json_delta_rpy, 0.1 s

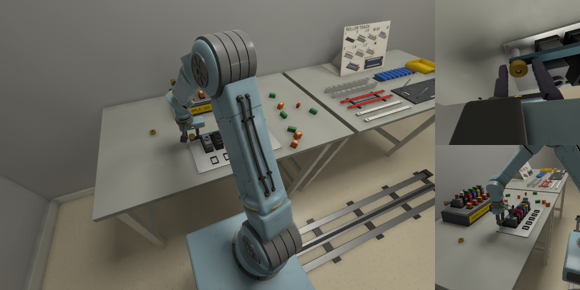R 538 101 65, 0 -1 -100, -6 -100 1, 38. Base. Head -20 50. Camera 12 158 616, 60 -23 -77, -35 -94 0

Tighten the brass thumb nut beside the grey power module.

{"arm": {"position": {"x": -3.5, "y": -1.5, "z": 0.2}, "rotation": {"roll": 0.2, "pitch": 0.4, "yaw": 12.3}}}
